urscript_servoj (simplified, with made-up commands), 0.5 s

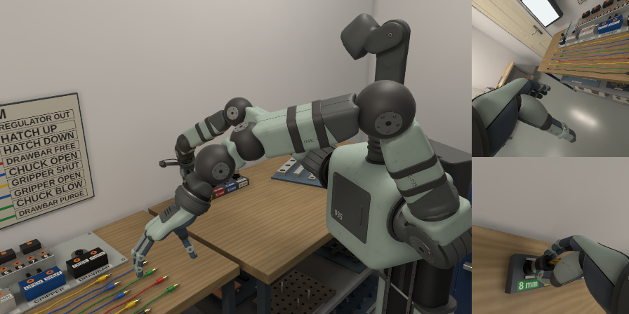R joints 130 44 -19 67 43 -21 31, 375 -705 948, 0 1 -100, -27 -96 -1, 29, tips 13 18 104, 20 59 105, 5 60 105, -8 35 49. L joints 153 1 31 91 32 -25 0, 571 73 1155, 0 0 -100, -100 0 0, 81, tips 13 10 103, 18 -89 104, 3 -89 105, -11 -90 102. Torso joints 743. Base. Camera 644 697 1579, -30 -89 -35, -94 33 -3
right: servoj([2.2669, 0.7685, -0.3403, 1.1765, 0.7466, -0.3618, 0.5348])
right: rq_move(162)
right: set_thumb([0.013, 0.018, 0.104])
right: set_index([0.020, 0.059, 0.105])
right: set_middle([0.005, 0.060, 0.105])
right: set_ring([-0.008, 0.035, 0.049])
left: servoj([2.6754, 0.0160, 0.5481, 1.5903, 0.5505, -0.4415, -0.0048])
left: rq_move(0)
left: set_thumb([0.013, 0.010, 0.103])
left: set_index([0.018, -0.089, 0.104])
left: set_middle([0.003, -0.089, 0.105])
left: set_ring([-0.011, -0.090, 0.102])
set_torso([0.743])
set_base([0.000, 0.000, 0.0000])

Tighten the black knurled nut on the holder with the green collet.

right: servoj([1.6802, 0.6814, -0.4525, 0.4664, 0.8032, -1.2375, 0.9909])
right: rq_move(217)
right: set_thumb([0.014, 0.026, 0.102])
right: set_index([0.020, 0.055, 0.104])
right: set_middle([0.005, 0.055, 0.104])
right: set_ring([-0.008, 0.036, 0.049])
left: servoj([2.6774, 0.0152, 0.5503, 1.5934, 0.5515, -0.4406, -0.0024])
